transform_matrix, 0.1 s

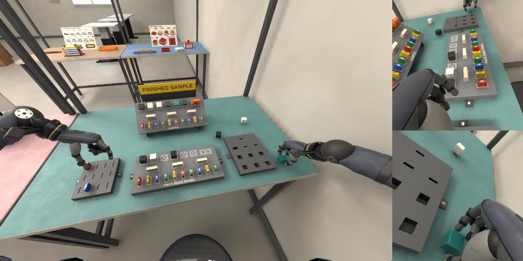R 469 -404 34, 0 0 -100, 100 6 0, 25, tips 15 19 124, 15 75 125, 7 43 74, -10 40 66, -22 39 60. L 387 354 140, -37 -20 -91, -49 87 0, 42, tips 15 -8 124, 15 -86 125, 6 -44 74, -10 -40 66, -22 -39 59. Base. Head 0 45. Camera 132 0 552, 71 0 -71, 0 -100 0
right matrix: -0.055 0.998 -0.001 0.469 0.998 0.055 0.005 -0.404 0.005 -0.001 -1.000 0.034; gripper: 0.025; thumb: 0.015 0.019 0.124; index: 0.015 0.075 0.125; middle: 0.007 0.043 0.074; ring: -0.010 0.040 0.066; little: -0.022 0.039 0.060
left matrix: -0.791 -0.487 -0.371 0.387 -0.442 0.873 -0.204 0.354 0.423 0.003 -0.906 0.140; gripper: 0.042; thumb: 0.015 -0.008 0.124; index: 0.015 -0.086 0.125; middle: 0.006 -0.044 0.074; ring: -0.010 -0.040 0.066; little: -0.022 -0.039 0.059
base: 0.000 0.000 0.000
head: 0.002 0.786

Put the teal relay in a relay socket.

right matrix: -0.055 0.999 -0.001 0.469 0.998 0.055 0.005 -0.404 0.005 -0.001 -1.000 0.034; gripper: 0.024; thumb: 0.015 0.021 0.124; index: 0.015 0.073 0.125; middle: 0.007 0.044 0.074; little: -0.021 0.039 0.060
left matrix: -0.791 -0.485 -0.373 0.387 -0.441 0.874 -0.202 0.354 0.424 0.004 -0.906 0.140; gripper: 0.041; index: 0.015 -0.085 0.125; middle: 0.006 -0.043 0.075; little: -0.021 -0.039 0.059
